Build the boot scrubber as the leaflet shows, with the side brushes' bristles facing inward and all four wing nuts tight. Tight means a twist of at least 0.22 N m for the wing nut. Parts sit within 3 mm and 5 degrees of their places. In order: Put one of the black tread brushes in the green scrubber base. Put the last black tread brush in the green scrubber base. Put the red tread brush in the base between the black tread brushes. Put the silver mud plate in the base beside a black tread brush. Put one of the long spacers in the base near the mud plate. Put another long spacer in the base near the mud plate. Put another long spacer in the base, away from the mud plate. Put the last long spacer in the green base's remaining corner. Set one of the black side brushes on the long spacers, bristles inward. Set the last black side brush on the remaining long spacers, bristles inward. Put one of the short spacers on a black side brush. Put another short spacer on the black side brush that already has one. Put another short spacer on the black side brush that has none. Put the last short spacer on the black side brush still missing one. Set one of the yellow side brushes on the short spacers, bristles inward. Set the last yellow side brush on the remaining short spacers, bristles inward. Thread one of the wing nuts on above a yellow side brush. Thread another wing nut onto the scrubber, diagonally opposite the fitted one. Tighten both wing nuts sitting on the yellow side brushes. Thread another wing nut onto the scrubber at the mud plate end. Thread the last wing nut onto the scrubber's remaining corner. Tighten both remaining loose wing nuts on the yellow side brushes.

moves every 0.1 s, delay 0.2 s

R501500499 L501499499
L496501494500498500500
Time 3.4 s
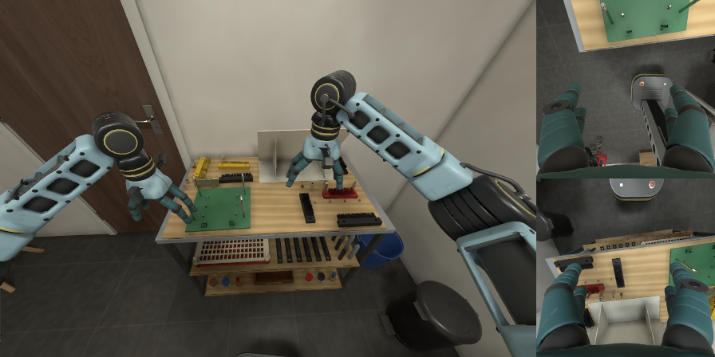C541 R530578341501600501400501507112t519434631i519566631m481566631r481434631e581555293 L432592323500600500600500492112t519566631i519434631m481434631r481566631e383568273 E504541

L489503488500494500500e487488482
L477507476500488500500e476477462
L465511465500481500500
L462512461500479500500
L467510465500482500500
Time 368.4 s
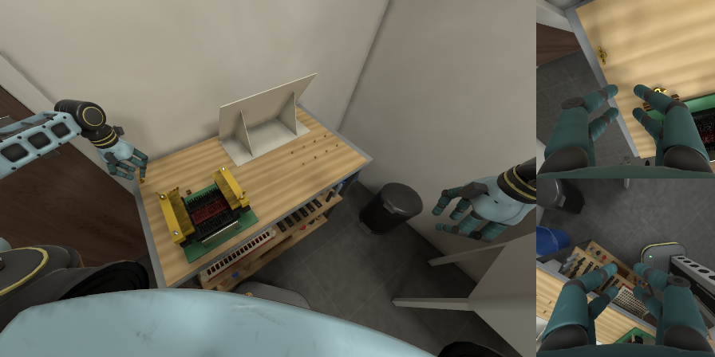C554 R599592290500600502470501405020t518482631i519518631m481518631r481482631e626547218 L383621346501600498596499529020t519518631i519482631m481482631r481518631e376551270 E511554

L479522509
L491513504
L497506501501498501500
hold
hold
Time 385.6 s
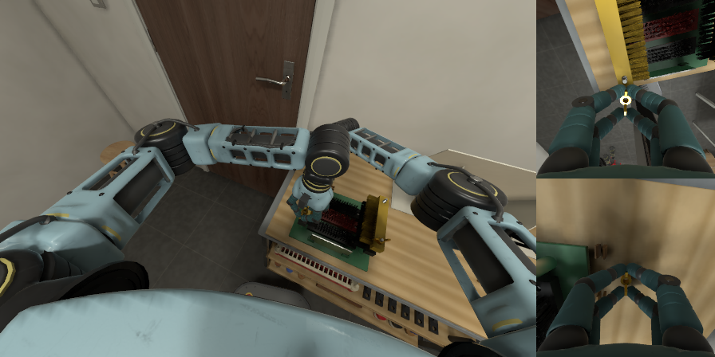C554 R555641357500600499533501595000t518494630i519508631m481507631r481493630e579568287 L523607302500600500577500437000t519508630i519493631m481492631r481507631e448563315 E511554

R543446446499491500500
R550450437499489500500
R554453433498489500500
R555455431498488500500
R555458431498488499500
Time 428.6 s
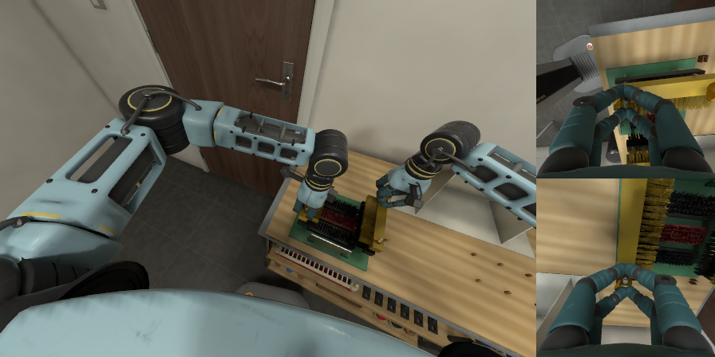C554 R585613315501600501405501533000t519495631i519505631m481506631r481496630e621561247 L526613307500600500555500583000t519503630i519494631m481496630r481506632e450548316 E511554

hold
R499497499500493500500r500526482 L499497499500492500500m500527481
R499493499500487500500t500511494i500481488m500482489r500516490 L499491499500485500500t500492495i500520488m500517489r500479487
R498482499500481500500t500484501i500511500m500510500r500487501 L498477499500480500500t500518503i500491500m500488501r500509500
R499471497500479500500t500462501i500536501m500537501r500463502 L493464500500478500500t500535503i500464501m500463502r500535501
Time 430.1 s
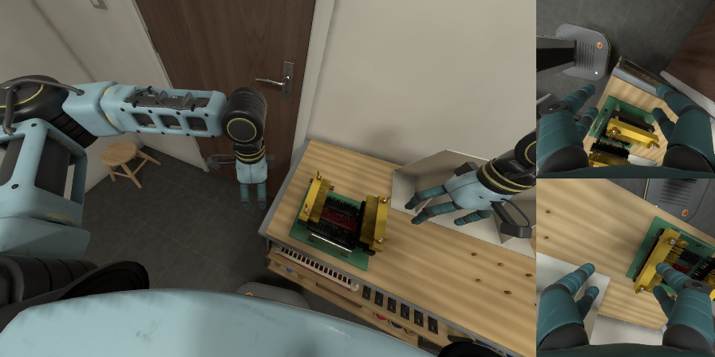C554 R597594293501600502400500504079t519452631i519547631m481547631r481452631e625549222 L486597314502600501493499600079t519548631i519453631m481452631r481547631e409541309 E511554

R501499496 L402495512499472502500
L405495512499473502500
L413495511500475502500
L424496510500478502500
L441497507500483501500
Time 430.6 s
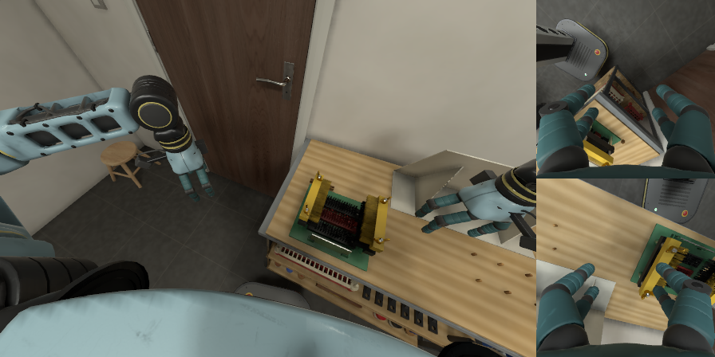C554 R599593289500600501400500508079t519452631i519547631m481548631r481452631e625547217 L450595319502600500458501591079t519548631i519453631m481452631r481547631e382545282 E511554

L457499504500488501500
L474500502
L487500500
hold
hold
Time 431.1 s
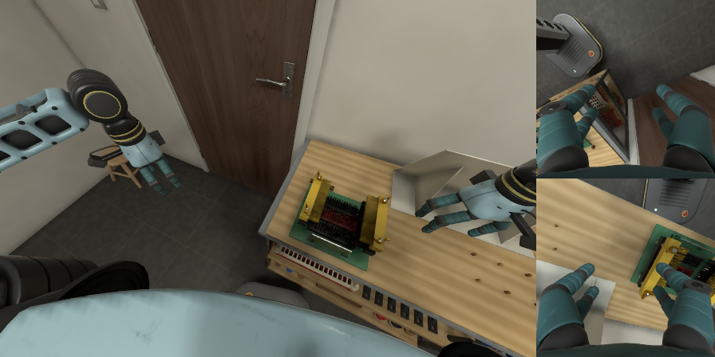C554 R599593289501600501400501508079t519452631i519547631m481548631r481452631e626547217 L428594322501600500439501579079t519548631i519453631m481452631r481547631e375548266 E511554

hold
hold
hold
R501500498
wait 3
L500500499
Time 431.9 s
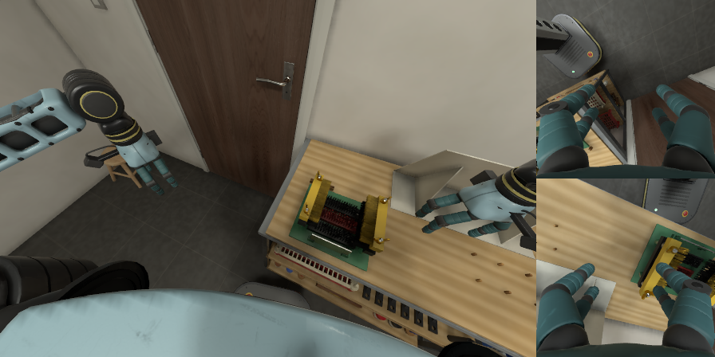C554 R599593289501600501400501508079t519452631i519547631m481548631r481452631e625547217 L426594322501600500438500579079t519548631i519453631m481452631r481547631e375548266 E511554

hold
hold
hold
hold
hold
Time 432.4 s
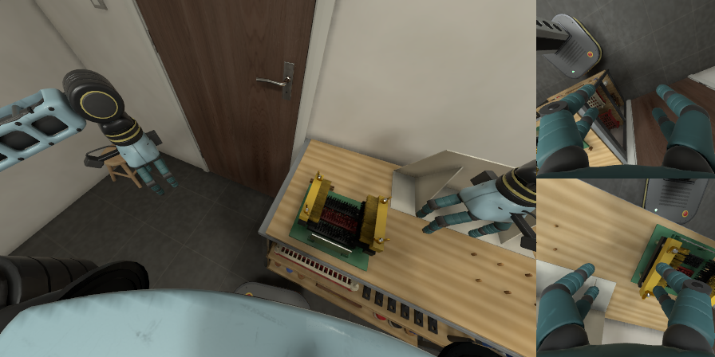C554 R599593288501600501400501508079t519452631i519547631m481548631r481452631e625547217 L426594322501600500438500579079t519548631i519453631m481452631r481547631e375548266 E511554

hold
hold
hold
hold
hold
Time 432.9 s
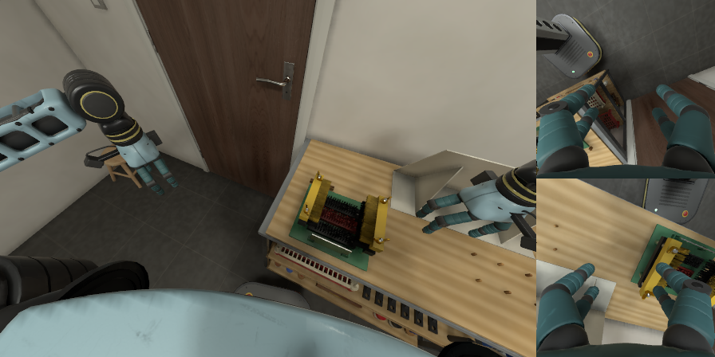C554 R599593288501600501400501508079t519452631i519547631m481548631r481452631e625547217 L426594322501600500438500579079t519548631i519453631m481452631r481547631e375548266 E511554

done
